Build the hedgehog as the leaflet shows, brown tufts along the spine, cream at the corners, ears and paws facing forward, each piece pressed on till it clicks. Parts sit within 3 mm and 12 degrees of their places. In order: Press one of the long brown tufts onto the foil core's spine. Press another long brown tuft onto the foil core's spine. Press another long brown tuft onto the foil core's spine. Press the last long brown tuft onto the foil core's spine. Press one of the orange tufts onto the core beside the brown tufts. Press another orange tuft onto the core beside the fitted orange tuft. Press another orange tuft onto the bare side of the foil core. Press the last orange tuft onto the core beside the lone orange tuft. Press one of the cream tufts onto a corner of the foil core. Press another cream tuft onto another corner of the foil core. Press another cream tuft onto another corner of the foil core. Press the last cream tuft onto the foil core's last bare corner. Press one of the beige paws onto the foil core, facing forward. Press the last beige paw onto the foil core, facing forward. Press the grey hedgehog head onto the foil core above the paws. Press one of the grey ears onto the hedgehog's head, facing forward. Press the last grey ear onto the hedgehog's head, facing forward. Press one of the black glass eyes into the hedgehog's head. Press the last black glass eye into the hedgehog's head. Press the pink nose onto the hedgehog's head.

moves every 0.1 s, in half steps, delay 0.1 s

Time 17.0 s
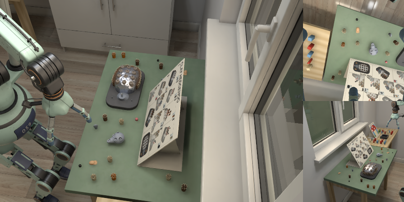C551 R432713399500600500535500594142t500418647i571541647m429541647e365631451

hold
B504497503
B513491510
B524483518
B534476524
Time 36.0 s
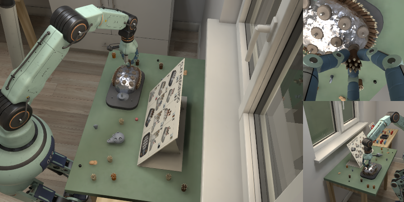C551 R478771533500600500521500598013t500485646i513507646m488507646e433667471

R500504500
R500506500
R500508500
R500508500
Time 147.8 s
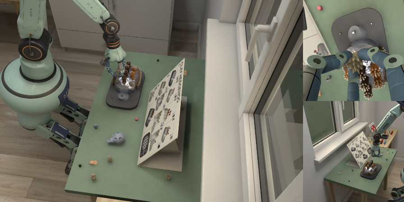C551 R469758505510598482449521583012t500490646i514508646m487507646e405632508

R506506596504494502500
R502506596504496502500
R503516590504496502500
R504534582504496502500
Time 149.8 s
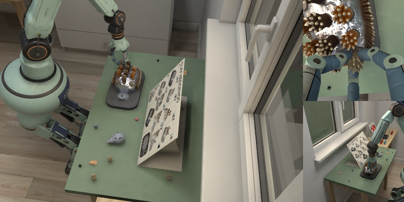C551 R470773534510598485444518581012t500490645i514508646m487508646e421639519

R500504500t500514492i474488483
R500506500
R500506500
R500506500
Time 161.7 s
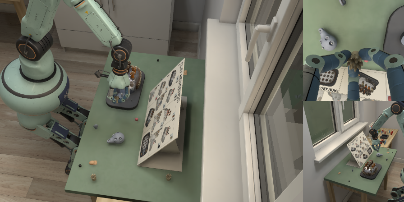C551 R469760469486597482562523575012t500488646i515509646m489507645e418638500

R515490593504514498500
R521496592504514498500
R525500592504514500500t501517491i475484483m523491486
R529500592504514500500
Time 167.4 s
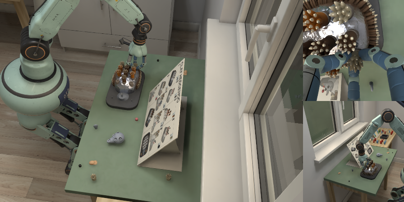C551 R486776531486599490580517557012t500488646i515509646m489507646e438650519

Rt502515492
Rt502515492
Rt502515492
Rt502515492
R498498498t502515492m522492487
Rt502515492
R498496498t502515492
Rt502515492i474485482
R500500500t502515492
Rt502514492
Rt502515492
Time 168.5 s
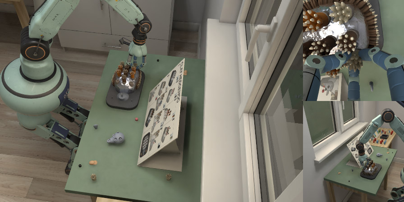C551 R486776531486599490580517557014t500487647i516510647m488507646e438650519

Rt502515492
Rt502515492
Rt502515492
Rt502510494i481489488m516494491
Rt500503499i494497498m505498498
R498500498t500499500i501501500m499501500
Rt500497500i502502500m497502500
Rt500493500i504502500m495503500
Rt500490500i506503500m493504500
R496500498t500489500i504502500m495502500
Rt500488501i500499500
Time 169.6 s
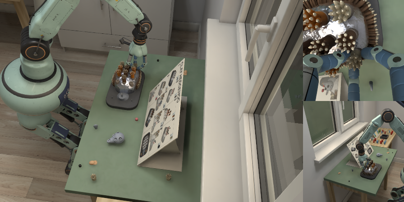C551 R486776531486599490580517557024t500484645i521512647m482511646e438650519

R494498497t500488502i498498500
R492492497t500488502
R492480497t500488503
R492462499t500489503
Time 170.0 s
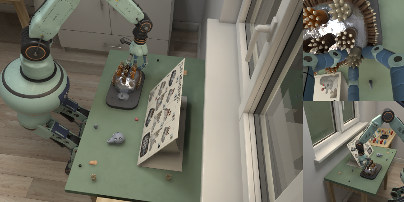C551 R486774531486599490580517557027t500479645i519511647m481511646e437649519

R491446495t500491503
R487434471
R484436445t500499501
R478460422t500506499
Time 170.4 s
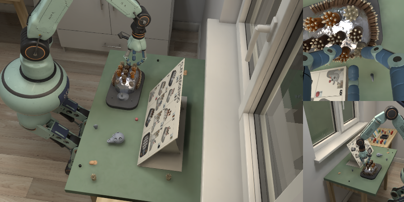C551 R484762526487599491580516557034t500470648i519511647m481511646e427642514

R473488408500502500500t500508499
R468500403500508502500
R468500403498512502500
R470500402498514502500
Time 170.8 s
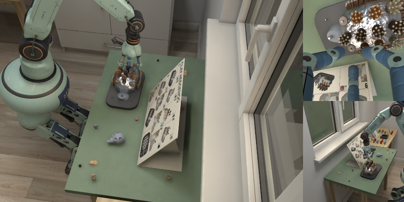C551 R478759506486599492582516554028t500478647i519511647m481511646e421639507

R471500406498516502500
R472498402498518502500t500499500
R472498400498518502500i501501500m499501500
R472500400498518502500
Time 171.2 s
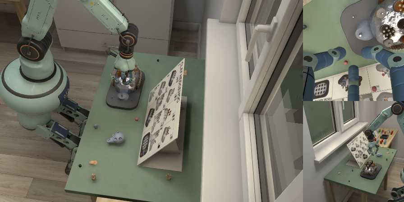C551 R471758485484599494588517544028t500477647i519511647m481511646e419638502

R474502400496520502500t500499500
R478504402496520502500
R480506401498520502500i501500500m499500500
R478504398498520502500
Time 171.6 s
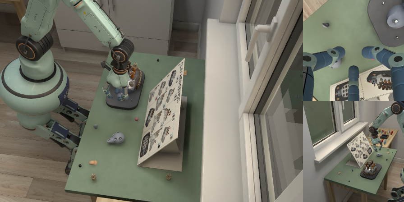C551 R466759463482598496594518530031t500476647i520512647m480512646e420640494

R478502400498520502500t500499500
R478506402496522502500
R478508400496522502500i501501500m499501500
R476510402498520502500
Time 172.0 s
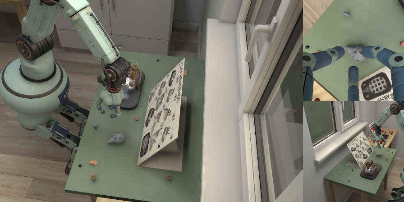C551 R460760441480598499597520514032t500475647i521512647m479512646e423643484

R476510400498520502500t500499500
R478506402498520502500
R480504401498520502500m499500500
R478506402498520502500i501500500
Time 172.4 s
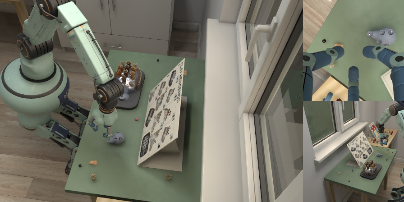C551 R455761419479598502598521499034t500475647i522513647m478513647e425650471

R477508406498518502500
R474514404498518502500
R475526408496516500500
R481552430496516500500
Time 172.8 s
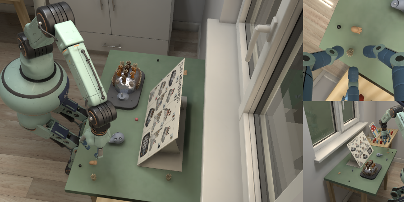C551 R450764398478597505596523485035t500474647i522513647m478513647e425660457

R489572455498514502500
R498574480498510502500
R499564494498508500500
R500542500
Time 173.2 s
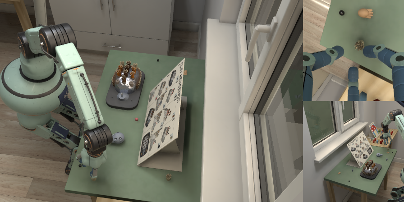C551 R448778389477597507594524475035t500474647i523513647m478513647e428670448

R502524500
R502510500
hold
R500500500
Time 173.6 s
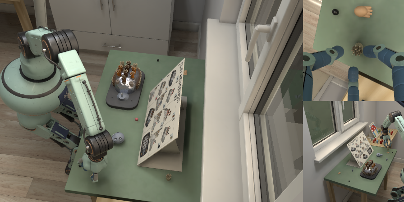C551 R448783389478597506594523474035t500474647i523513647m478513647e428672448

hold
R500506500
R500526500
R500548500
R500554498500500502500
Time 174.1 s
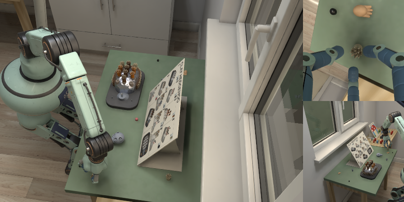C551 R448789389478597506594523474035t500474647i523513647m478513647e429675446

R498550498
R498528500
hold
hold
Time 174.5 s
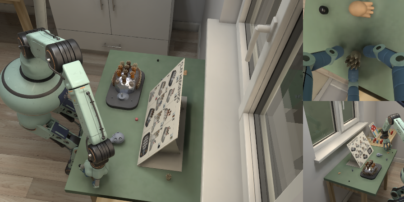C551 R448795389477597506594524474035t500474647i523513647m478513647e430679444

Rt500506500i495498500m504498500
hold
Rt500506500i495498500m504498500
Rt500506500i495497500m504498500
Rt500506500i495497500m504498500
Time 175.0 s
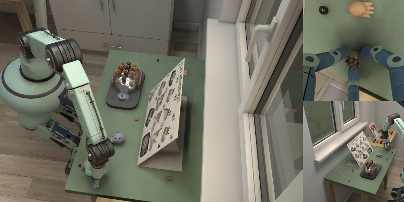C551 R448795389477597506594524474024t500481647i518510647m482511647e430679444

Rt500506500i495497500m504498500
Rt500506500i495497500m505497500
Rt500505497i494496497m506497497
Rt500511493i485491490m515491491
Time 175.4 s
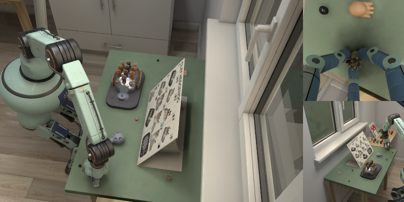C551 R448795389477597506594524474016t500486648i514508648m484509648e430679444

Rt500518489i477487484m523487485
Rt500518489i476487483m524486484
Rt500517490
Rt500516491i477489484
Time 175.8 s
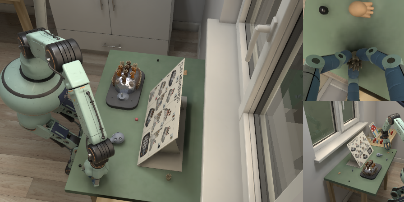C551 R448795389477597506594524474012t500489645i513506646m485509646e430679444

hold
hold
R500492500
R500482500
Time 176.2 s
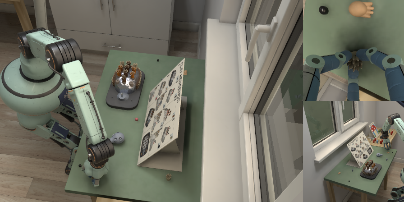C551 R448795389477597506594524474012t500489645i513506646m485508646e430679444

R500466500
R498446498i477490485m525488484
R500426502
R503418512
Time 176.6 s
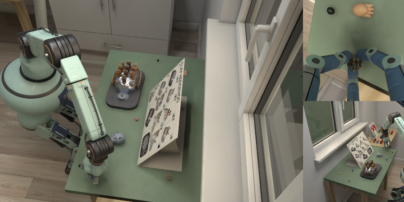C551 R447786389477597506594524474012t500489645i513507646m485508646e428672448

R512424535
R518440561
R522464578500506500500t500515492i476490485m526488483
R523478586500512500500
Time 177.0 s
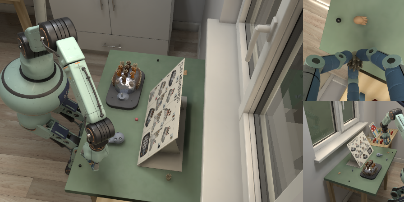C551 R450771399477597506594523474012t500489645i513507646m485508646e427660458

R525484588500514500500
R525484588502516498500
R525484588502520498500
R525484590500520498500
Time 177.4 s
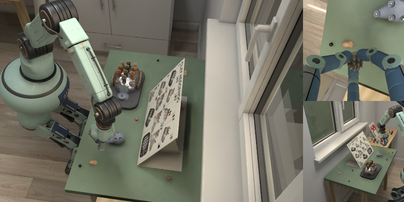C551 R456767418479597508590522463012t500489645i513507646m485508646e427652470

R525486590500520498500t500514492i475491484
R525488590500522498500
R523486590500524498500
R523484592500524498500
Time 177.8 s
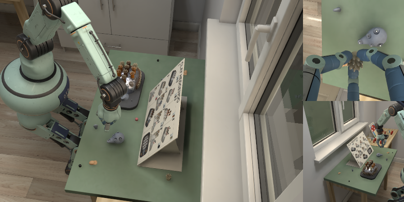C551 R461764438482598509583520448012t500490645i512507646m485508646e425646481

R525484592500522498500
R525486592500522498500
R523488594502524496500
R523488590502522496500t500513493i475491485m526489483
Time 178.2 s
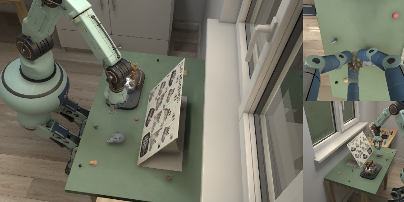C551 R467761459485598511573518434012t500490645i512507646m485508646e422641491

R525490588500520498500
R527492590500520498500
R527494588500520498500
R529494588500518498500
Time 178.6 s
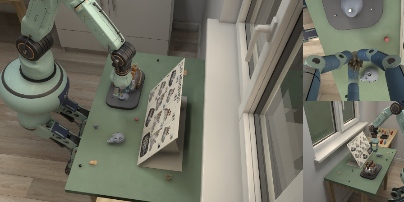C551 R472759479489599512562516423012t500490645i513507646m485508646e420639498

R529496592502514498500i474491484
R527502590502510498500
R524520584
R521538570t500512494m527489482
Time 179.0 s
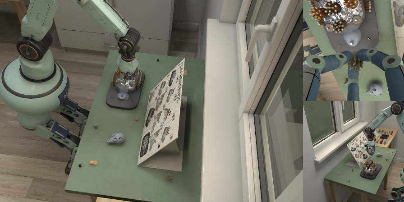C551 R478759499491599512554515418012t500490645i512508646m485508646e421639503

R512550543
R504552516
R498540502
R500524498
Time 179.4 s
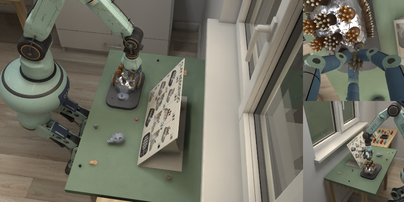C551 R480769507491599513554516418012t500490645i513508646m485508646e428643504

R502512498
hold
hold
hold
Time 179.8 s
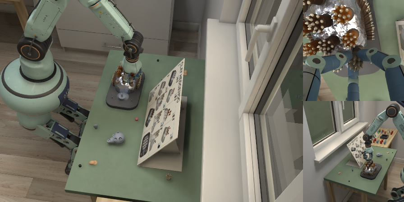C551 R481771507491599513555516418012t500490645i513508646m485508646e430644504

R500500500498500498500t499511495i474492484m528490482
R500500502496500496500
R502500502494500497500
R502500502494500497500
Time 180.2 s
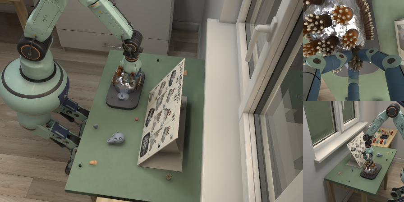C551 R481772507493599510555512417012t500490646i513508646m485509646e429643505

R500502502496500496500
R500502500
R500504498
R500506498
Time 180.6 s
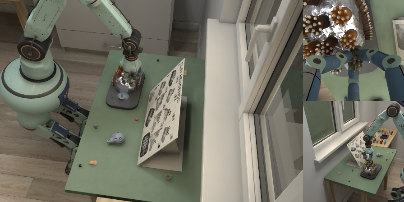C551 R481772507495600508555510417012t500490646i513508646m485509646e429643505

R500506500
R500508500
R500508500
R500508500
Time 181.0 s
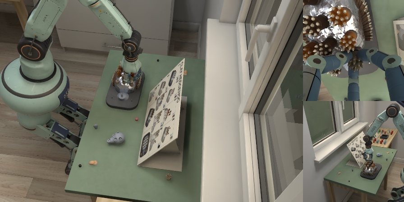C551 R481773507495600508555510417012t500490646i513508646m485509646e430644505

R500506500
R502506498t499510494m528490481
R502506498
R500508500
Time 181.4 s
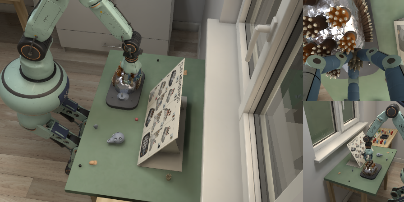C551 R481774507495600508555510417012t500489645i513507646m486509646e430644505

R500510500498500500500t499510495i473493483
R500500500500500500500
hold
hold
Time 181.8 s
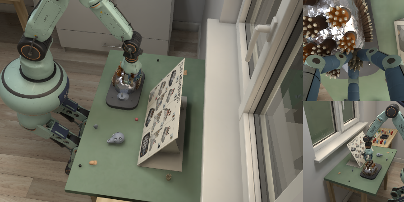C551 R481774507495599509555510417012t500489645i513507646m485509646e430644505

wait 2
Rt499509496
R500502500498500500500
R500504500
R500506500
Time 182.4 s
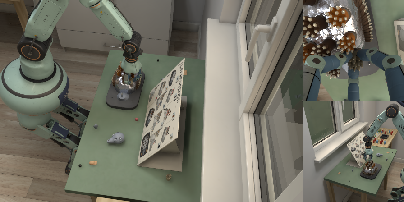C551 R481774507494600508555510417012t500489646i513507646m485509646e430644505

R500508500
R500510500
R500510500
R500512500
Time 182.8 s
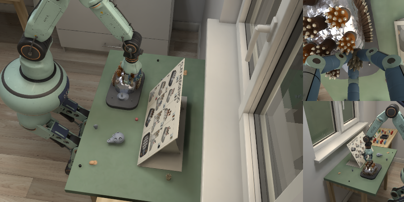C551 R481775507494599509555511417012t500489646i512507646m485508646e431645505

R500514498
R500500500
Rt500517490i478488485m523487485
hold
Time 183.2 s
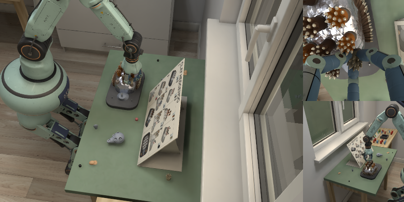C551 R481775507494599509555511417012t500489646i512506646m485508646e431645505

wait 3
R498500500
hold
R498498498
R498496498t500516490i477489485m524489485
R500500500500500500500
hold
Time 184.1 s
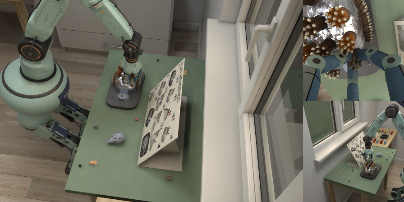C551 R481775507494599508555510417012t500489645i513506646m485508646e431645505

hold
hold
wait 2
R498500498t500512493i480491488m520491489
R498500498498500498500t500505497i492496496m508496496
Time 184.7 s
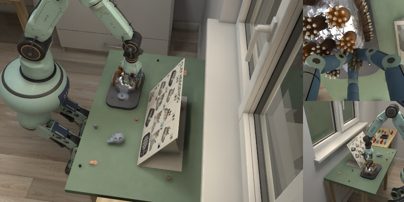C551 R481775507494599508555510417012t500489645i513506646m485508646e431644505

Rt500499500i500501500m499500500
R500502500500500500500t500497500i502502500m497501500
Rm497501500
R498502500
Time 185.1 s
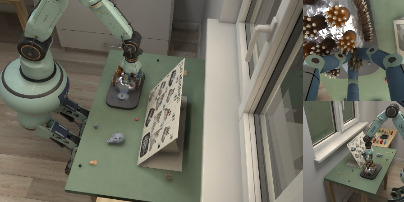C551 R481774507495600508555510417016t500487645i515507646m483509646e430644505

Rt500498500m500501500
R498500498504500504500m502499500
R498498498511500507500
R500496496513500509500t500498501
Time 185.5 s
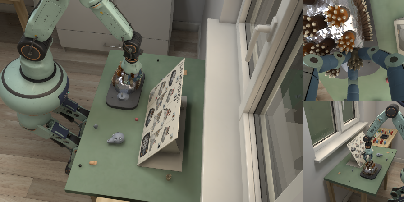C551 R481774507492599511554513417018t500486645i516508646m483509646e431645504

R502496496513500509500t500499500
R500498498509500505500
R500500500504500502500t500501500
R500500500t500501500
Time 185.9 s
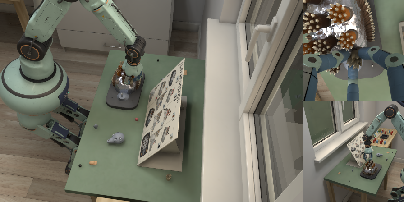C551 R481774506488598519554522418019t500484645i516508646m484508646e433646502

hold
hold
Rt500498501i500502500m504499500
hold
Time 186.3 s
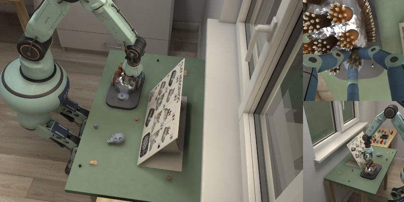C551 R481774506488597519554523419018t500485646i516508646m484508646e433646502

Rm502500501
Rt500505498i493497497m505497497
Rt500511495i486492493m512494493
Rt500514493i481489490m518491489
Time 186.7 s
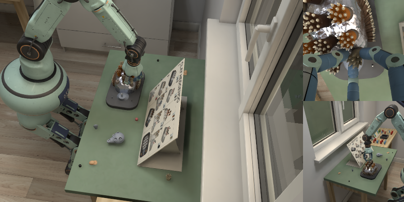C551 R481774506488597519554523419016t500485646i516509646m486507646e433646502

Rt500510495i485491492m514493492
Rt500512494i481490489m518491489
R500502500t500513493i480489487m519491488
R500504500i479489487
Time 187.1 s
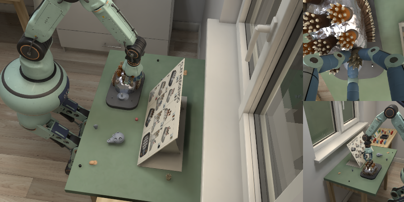C551 R481774506488597519554523419013t500487645i515508646m487506645e433646502

R500506502t500513493i479488487m520490488
R498506502i478488486m520491487
Rt500514492m521491487
R500506500
